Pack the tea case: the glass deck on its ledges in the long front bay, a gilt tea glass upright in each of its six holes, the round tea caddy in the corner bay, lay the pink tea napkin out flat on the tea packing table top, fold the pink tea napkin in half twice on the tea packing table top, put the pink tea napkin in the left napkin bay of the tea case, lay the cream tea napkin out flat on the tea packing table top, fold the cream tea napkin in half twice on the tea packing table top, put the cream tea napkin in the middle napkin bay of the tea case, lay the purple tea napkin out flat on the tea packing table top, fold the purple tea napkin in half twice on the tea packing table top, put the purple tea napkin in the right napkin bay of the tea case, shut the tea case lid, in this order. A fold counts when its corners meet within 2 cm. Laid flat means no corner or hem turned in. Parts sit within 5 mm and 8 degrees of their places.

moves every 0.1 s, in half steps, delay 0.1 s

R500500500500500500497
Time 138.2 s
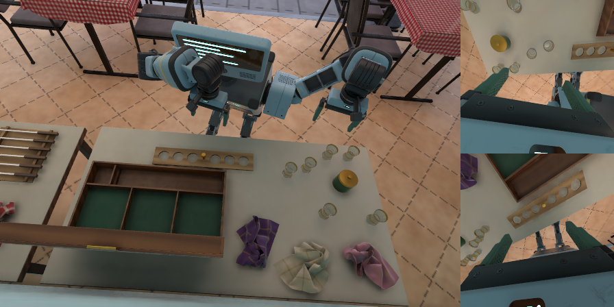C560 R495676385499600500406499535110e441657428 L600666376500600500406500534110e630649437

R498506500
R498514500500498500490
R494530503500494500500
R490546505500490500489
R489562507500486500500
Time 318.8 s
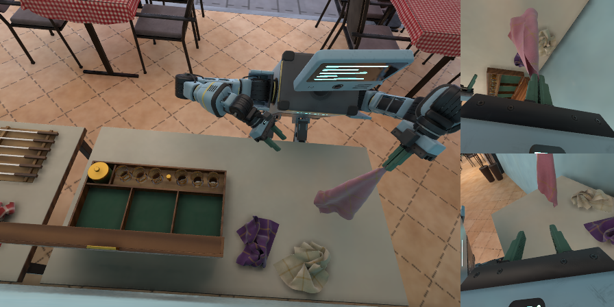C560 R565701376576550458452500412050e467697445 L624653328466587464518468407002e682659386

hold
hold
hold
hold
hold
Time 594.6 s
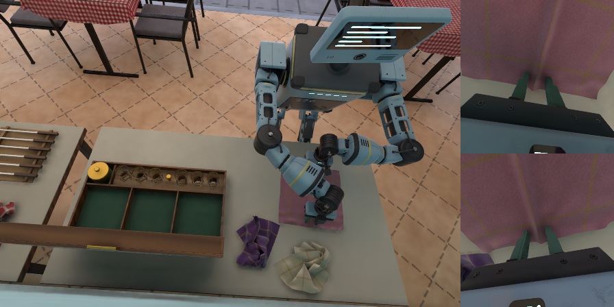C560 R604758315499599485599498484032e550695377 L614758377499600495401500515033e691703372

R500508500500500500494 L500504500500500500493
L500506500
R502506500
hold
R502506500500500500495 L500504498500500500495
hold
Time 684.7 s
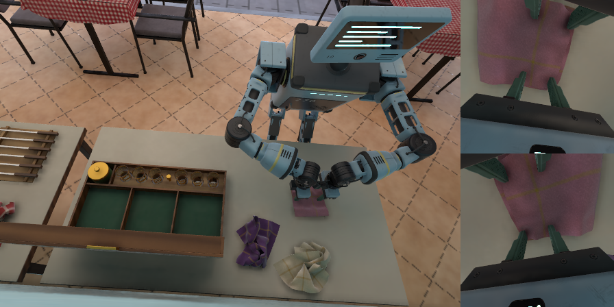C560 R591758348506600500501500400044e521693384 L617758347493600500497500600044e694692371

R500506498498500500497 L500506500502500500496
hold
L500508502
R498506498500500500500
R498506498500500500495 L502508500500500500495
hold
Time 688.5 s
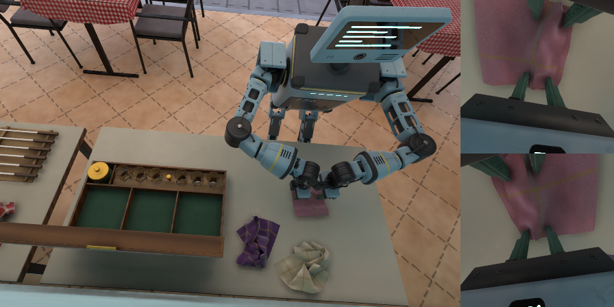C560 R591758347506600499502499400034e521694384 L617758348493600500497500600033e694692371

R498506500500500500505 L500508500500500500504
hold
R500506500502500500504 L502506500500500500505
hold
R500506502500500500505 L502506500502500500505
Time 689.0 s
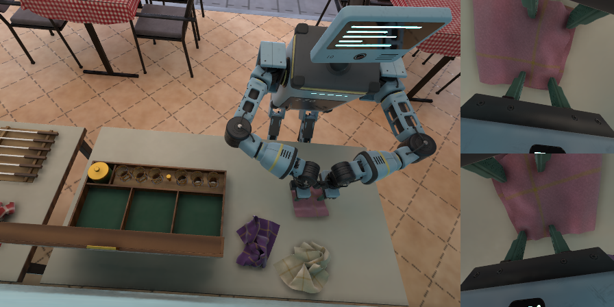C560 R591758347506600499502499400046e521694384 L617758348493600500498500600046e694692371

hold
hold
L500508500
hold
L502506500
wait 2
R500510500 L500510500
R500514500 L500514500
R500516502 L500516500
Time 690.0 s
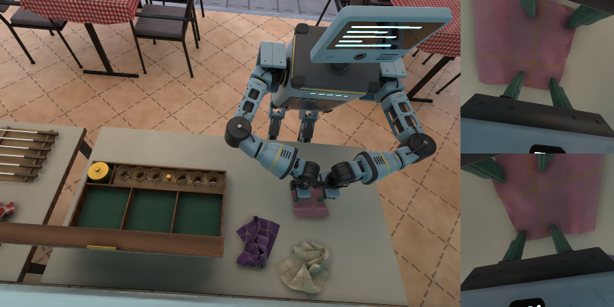C560 R591758347507600499502499400051e521694384 L617758348493600500498500600051e694692371

R500518502 L500518500
R500520502 L500520500
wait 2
R500522500 L500522500
hold
R500520502 L500520500
R500520502500500500494 L500520500502500500494
hold
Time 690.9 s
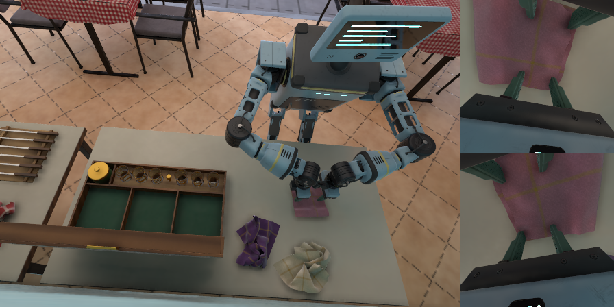C560 R591758347506600499502499400051e522694384 L617758348494600500497500600051e694693371

hold
hold
R498522498500500500497 L502522500502500502497
hold
R498520498
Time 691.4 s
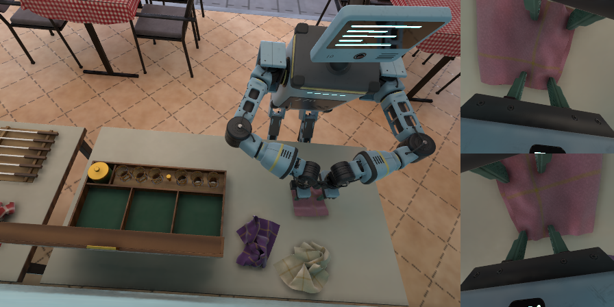C560 R591758348506600499502499400043e522694384 L617758348493600499498501600043e694693371

hold
R498520498500500500495 L502522500502500500495
hold
R498522498
hold
R498520498500500500496 L502520500502500500496
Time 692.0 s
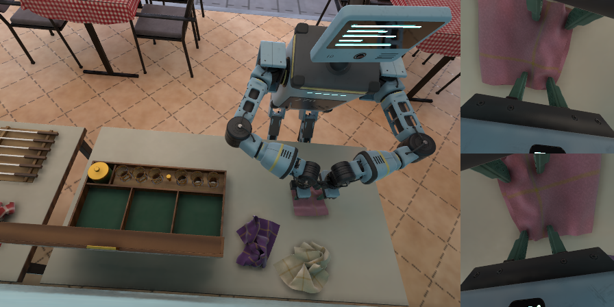C560 R592758348506600500502499400039e522694384 L617758348493600499498501600039e694693371

L502522500
hold
R498522498
R498522498500502500495 L502522500504500500495
hold
R498520496500500500500
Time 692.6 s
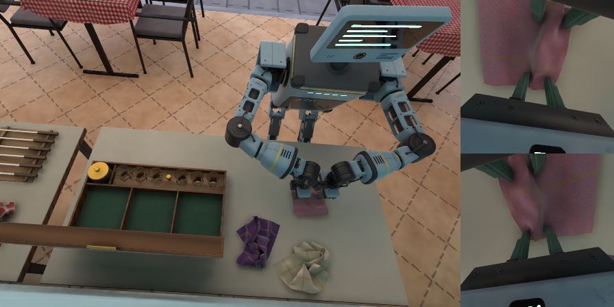C560 R592758348506600500501499400031e522694384 L617758348493600500498500600032e694693371

hold
R498522496500500500496 L502522502502500500496
hold
hold
R498520498
R498520498500500500495 L502522500504498500495
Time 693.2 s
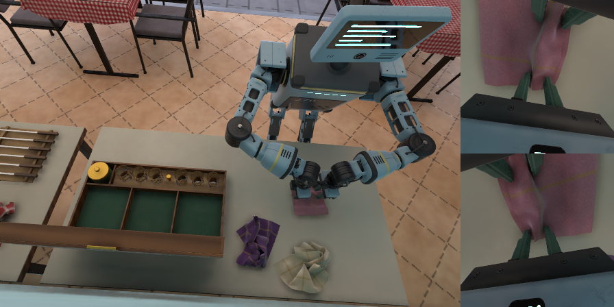C560 R592758348506600500502499400028e522694384 L617758348493600499498501600028e694693371

hold
R498522498 L502524502502500500500
hold
R500502496 L500502496502500500500
hold
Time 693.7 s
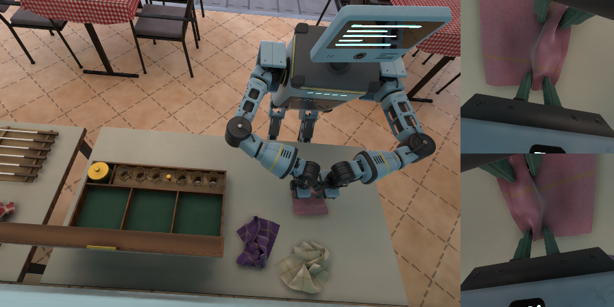C560 R591758348506600500502499400024e522694384 L617758348493600499497500600024e694693371

R500504496500500500505 L500504496500500500505
hold
hold
R502504500500500498495 L500504500500500500495
R502504502500500498490
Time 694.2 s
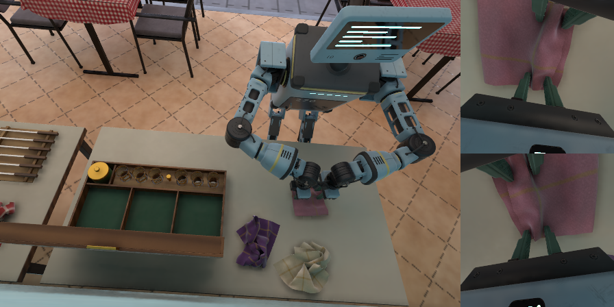C560 R591758347506600500502500400028e522694384 L617758347493600499497500600028e694693371

R500504502500500500505
L500506500502500502505
R500506500
R500506500500500500497 L500506500500498500500
hold
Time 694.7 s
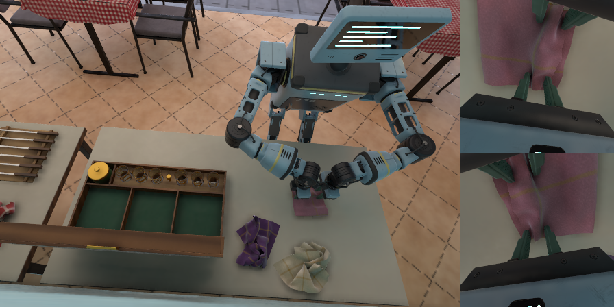C560 R592758347506600499502499400029e522694384 L617758347493600500497500600028e694693371

hold
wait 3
R500506500500500500506 L500506500500502500504
hold
hold
hold
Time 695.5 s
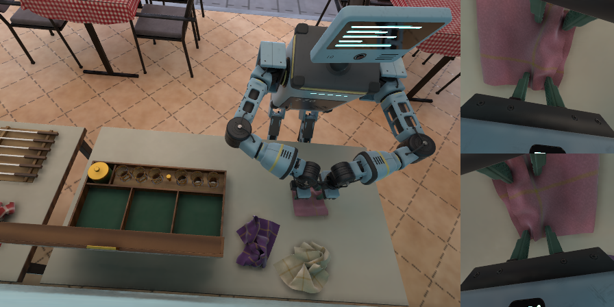C560 R592758347506600499502499400031e522694384 L617758347493600499498501600032e694693371

R500506500502500500504 L502506500502500500504
hold
R500506502500500500504 L502506502500498500504
hold
R500506502500500500504 L502506500500500500504
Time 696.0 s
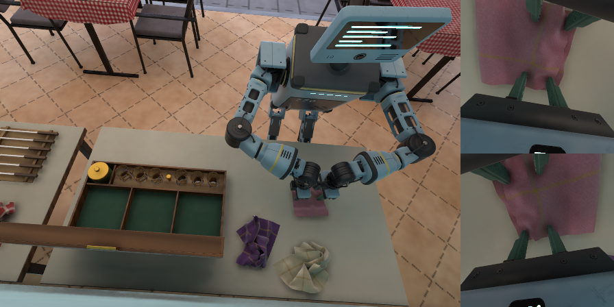C560 R592758347506600499501499400039e522694384 L617758347493600499497500600039e694693371

hold
R500506502500500500505 L502506502502500500504
hold
R500506502502500500504 L502506500500500500504
hold
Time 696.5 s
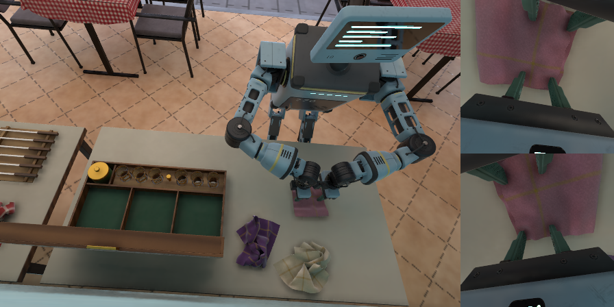C560 R592758347506600499501499400051e522694384 L617758347493600500497500600051e694693371

L502506500
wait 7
R500504502 L502504502
R500504504 L502504504
R501504508500500500500 L503504508
R501504512 L503504512
R501504514 L501504514
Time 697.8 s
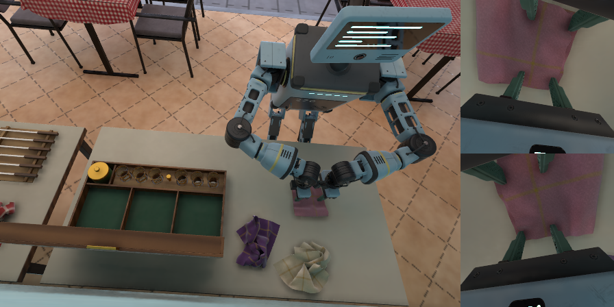C560 R592758348506600499502499400051e521694384 L617758348492600499497500600051e695693371

R501504516 L501504516
R500504518 L502504518
R500504518 L502504518
R501504516 L501504516
R501504514 L501504514
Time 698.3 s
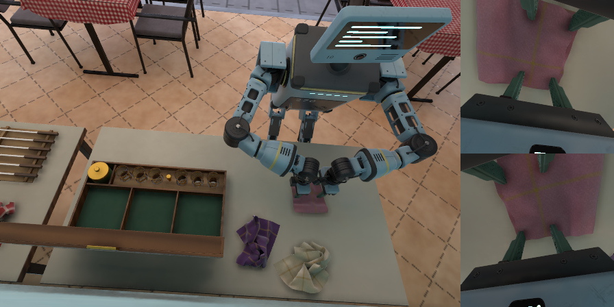C560 R592758352506600499501499400051e520694385 L618758352493600499497501600051e696693371

R501504510 L501504510
R501504508 L503504508
hold
hold
hold
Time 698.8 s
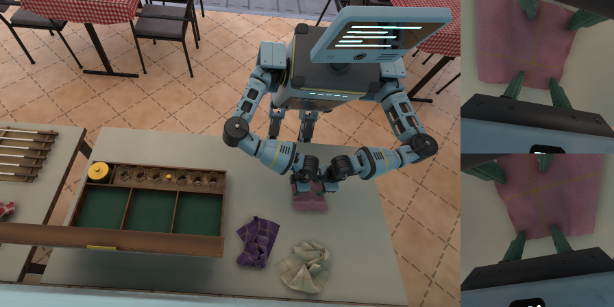C560 R592758354506600499501499400051e519695385 L618758354493600499497501600051e697693371

B497500500
B486500500
R500502504 B472500500
B464500500
B466500500
B480500500
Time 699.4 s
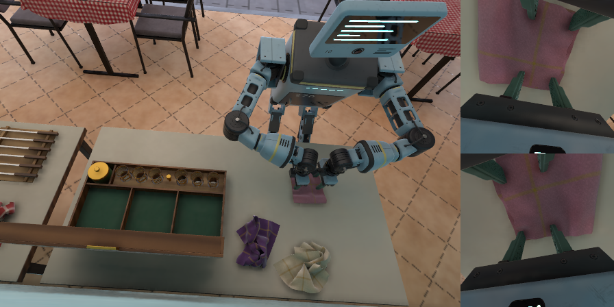C560 R593758367506600499501499400051e520695399 L619757367493600499497501600051e698693385

hold
hold
hold
hold
hold
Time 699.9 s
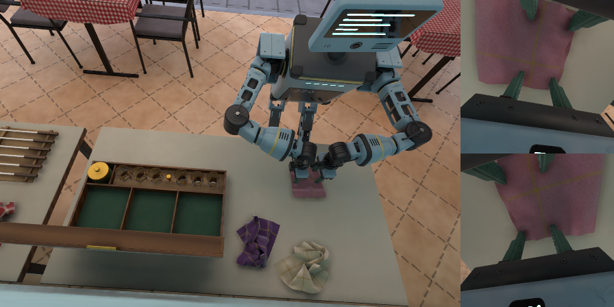C560 R593758370506600500501500400051e520694400 L619758369493600500497500600051e698693386

hold
L500502500
hold
R500504504500502500500 L500504500500502500500
R501504508500506500500 L500506500500506500500
R501506510500508500500 L500506502502508500500
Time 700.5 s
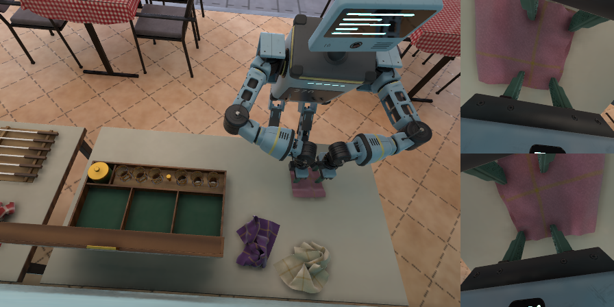C560 R593758370506600499499499400051e520695400 L619758370493600499499501600051e698693386

R501506510500508500500 L500506504502508500500
R501506510500508498500 L500506504502508500500
R499506508 L500506502500508500500
R499506506500502500500 L500504502
L500506502502502500500
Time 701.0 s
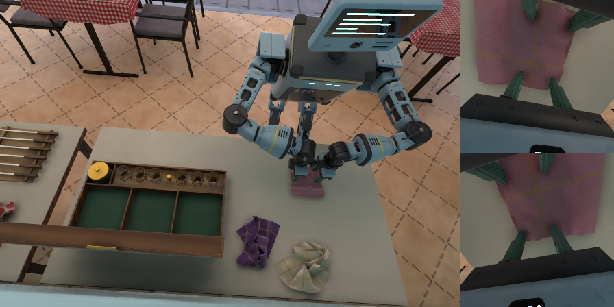C560 R593758372507600498494499400051e519695401 L619758370493600500505501600051e698693386

hold
hold
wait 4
B498500500
B496500500
B495500500
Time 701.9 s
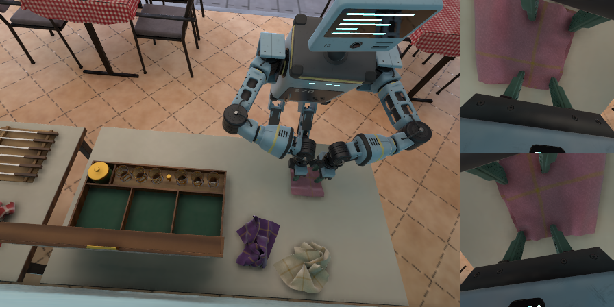C560 R593758373507600499494499400051e519695401 L619758371493600500505500600051e698693387

B493500500
B492500500
B491500499
B490500499
B488500500
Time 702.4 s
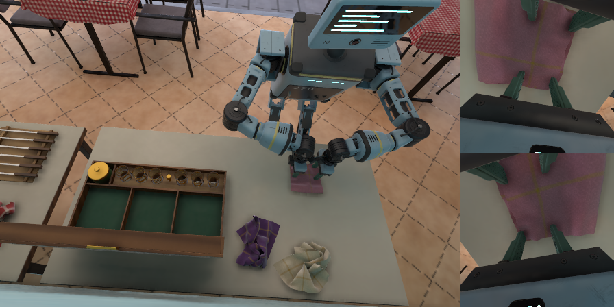C560 R593758378507600499494499400051e519695406 L619758375493600500506500600051e698693392

B487500500
B486500499
B486500499
B485500500
B485500500
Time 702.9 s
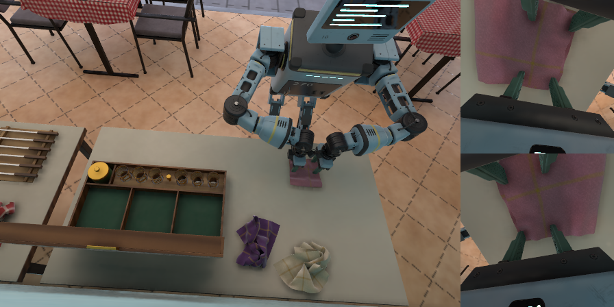C560 R594758386507600499494499400051e519695414 L619758383493600500506500600051e698693399

B484501500
B484501499
B484500499
B483500499
B483500500
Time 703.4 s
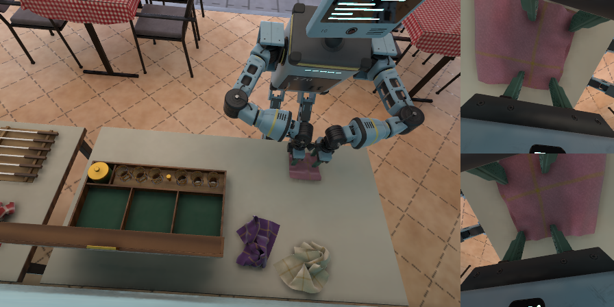C560 R594758394507600499494499400051e520695421 L619758391493600500506500600051e698693406

B484500500
B485500500
B485500499
B486500499
B486500499
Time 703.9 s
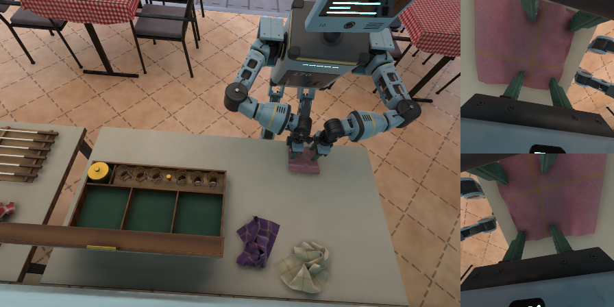C560 R594758402507600499494499400051e520695430 L620758400493600500506500600051e699693415

B487500500
B488500500
B489500500
B491500500
B492500500
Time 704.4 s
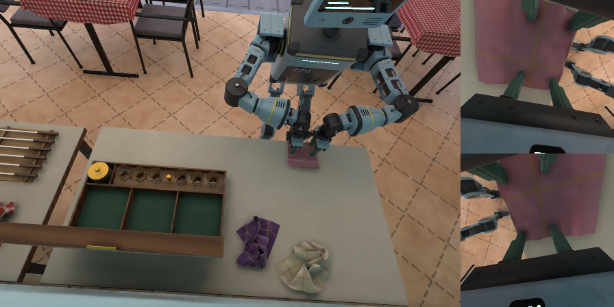C560 R595758410507600498493499400051e520695438 L620758407493600500506500600051e699693423

B493500499
B494500499
B496500500
B497500500
hold
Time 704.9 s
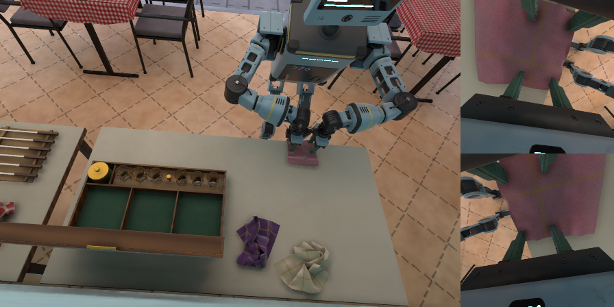C560 R595758412507600498493499400051e520695441 L620758410493600500506500600051e699693425

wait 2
R500500500 L500500500500500500500
R500502500 L500502500
L500504502
R500502504 L501504506
R501504508 L501504510
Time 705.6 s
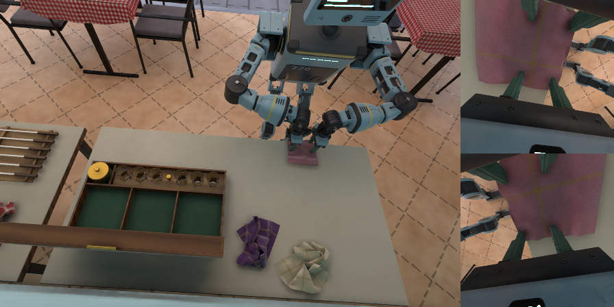C560 R595758413507600499493499400051e520695441 L620758410493600500506501600051e699693425

R501504510 L501504512
R501502510 L501504514
R501504510 L501504514
R501504510 L501504512
R499504508 L501504510
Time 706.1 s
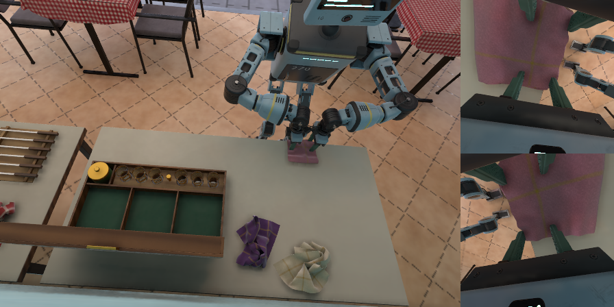C560 R595758415507600498493498400051e520695442 L620758413493600500506501600051e700694426

R499504506 L501504506
L500504504
hold
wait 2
R500500502 L500500502
R500494502 L500494502502500500504
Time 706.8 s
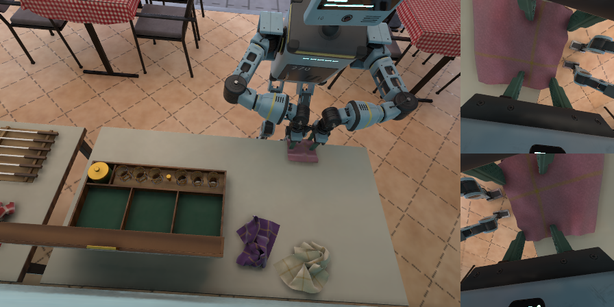C560 R595758416507600498493498400051e519695442 L620758414493600500506501600051e700694426

R502486500 L500486500
R502480500500500500505 L500480500
R500482504492498501500 L501480506492498501500
R499486510484498501500 L501486510484498501500
R499490514478500502500 L501490512478500502500
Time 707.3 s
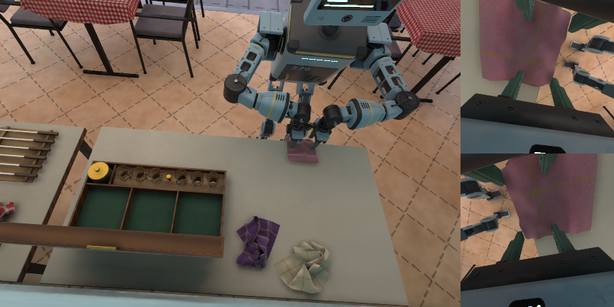C560 R595755416507600496494496400056e519694442 L620754415492600498506503600055e701692426

R499494514474502500500 L501492514474500502505
R501494514474500500500 L501494514474500502500
R501496516474500502503 L501496516474500500500
R499496514472500502500 L501496516472500500500
R499496514472500502500 L501496514472500502500
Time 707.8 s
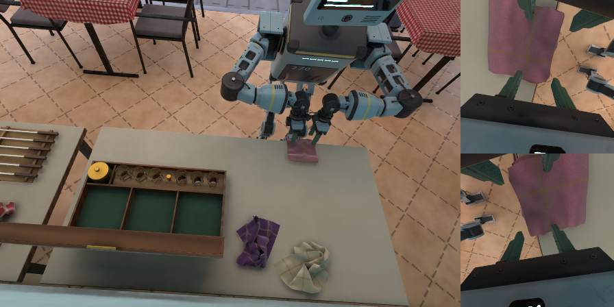C560 R595753421505595470494470405059e516693443 L621752419491596472505528596060e702689425

R499498512474500502500e504500498 L501500512474500502500e488494497
R501502510474500502500 L503504510474500500500
R501506508474500502500 L503504508474500500500
R499510506474500502500 L503506508474500502500
R501508506474500502500 L503508506472500502500
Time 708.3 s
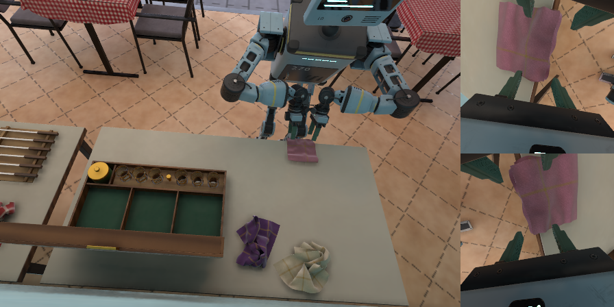C560 R595753423504585447495447415059e518696443 L621752422490585449505552585060e698690425

R501508506472500502500 L501510506472500502500
R501508506472500502500 L499510506474500500500
R501510506474500502500 L500510504474500500500
R500508504474500502500 L500508504472500502500
R501508506474500502500e524520494 L501508506474500502500
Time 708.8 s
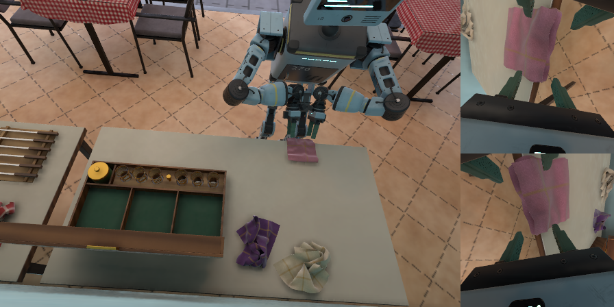C560 R595756425503568427496427432059e522703442 L621755423489569429504572569060e690696424

R501508506476500502500 L503508506476500502500
R500508504478500502500 L502508504478500502500e472510500
R500506504486500501500 L500506502486500501500e478506502
R500504502492500501500 L500502500492500499500
R500502500496500500500
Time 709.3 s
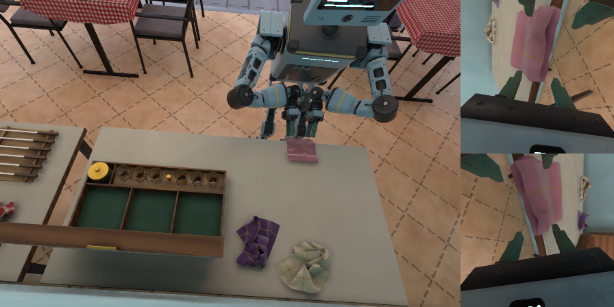C560 R595757426502554416497416446059e527707441 L621756424487554417503584554060e684699425

hold
R500500500
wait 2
R502500496 L502500498 B499499500
R503500492 L503500494 B497499500
R503500488 L503500488 B494498500
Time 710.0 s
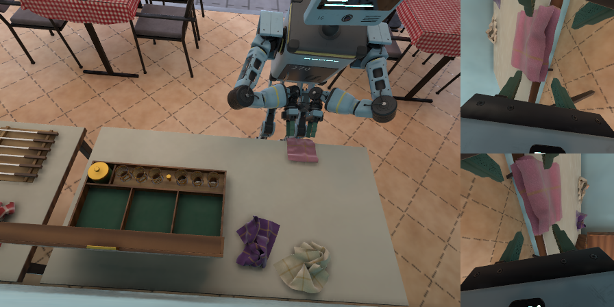C560 R595757426502553415497415447059e527707441 L622756424488554417503584554060e684699425

R505500486 L505500484 B492496501
R506498481 L506500481 B490495501
R506500477 L506500477 B489495501
R508500475 L508500473 B488495500
R510498473 L510500473 B487494501
